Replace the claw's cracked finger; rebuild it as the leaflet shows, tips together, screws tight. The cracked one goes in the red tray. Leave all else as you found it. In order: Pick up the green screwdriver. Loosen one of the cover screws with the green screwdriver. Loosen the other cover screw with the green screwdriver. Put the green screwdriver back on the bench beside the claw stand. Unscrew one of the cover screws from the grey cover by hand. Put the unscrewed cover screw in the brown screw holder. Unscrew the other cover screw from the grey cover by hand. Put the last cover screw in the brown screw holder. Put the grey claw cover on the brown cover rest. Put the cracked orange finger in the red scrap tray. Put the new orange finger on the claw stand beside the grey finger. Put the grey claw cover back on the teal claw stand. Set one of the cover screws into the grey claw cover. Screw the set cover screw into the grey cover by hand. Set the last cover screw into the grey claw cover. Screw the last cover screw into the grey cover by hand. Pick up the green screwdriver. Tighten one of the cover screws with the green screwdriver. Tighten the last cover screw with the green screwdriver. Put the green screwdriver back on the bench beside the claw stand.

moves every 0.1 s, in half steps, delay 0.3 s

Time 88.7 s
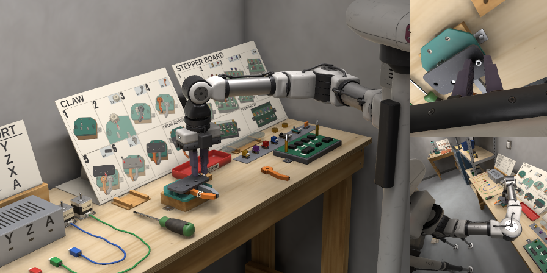C521 R491684669500600500592500540017e579630690

R500500500498622500500
R500500500500620500500e500500500
R500500500500620500500
R498500500500620500500e502504500
R500500500498622500500
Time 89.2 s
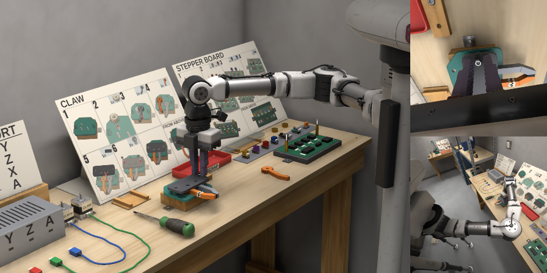C521 R492684669500600500576500435017e579631690

R500500500500622500500e502504500
R500500500500620500500
R500500500500620500500e500500500
R500502500498620500500
R500500500498620500500e500502500
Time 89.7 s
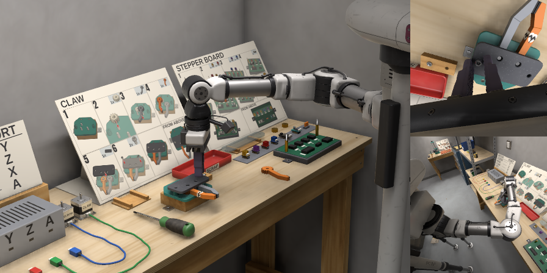C521 R491684669500600500474500404017e579632690

R500500500500622500500
R500500500500622500500e502504500
R500500498500620500500
R500500500500620500500e502504500
R500500500500620500500
